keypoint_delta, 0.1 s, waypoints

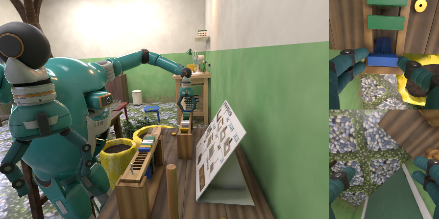R -219 211 315, 0 100 0, 81 0 59, 84, tips 0 -51 145, 12 50 147, -12 50 147. L 126 356 1205, 0 100 0, -99 0 15, 42, tips 0 27 145, 12 -30 147, -12 -35 146. Base. Camera 504, -2 28 96, 100 6 0

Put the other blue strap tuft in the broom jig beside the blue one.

R500500500497500497504500503t500500500i500500500m500501500 L500499500517501497482501502t500491497i500511498m500508499 B500500500
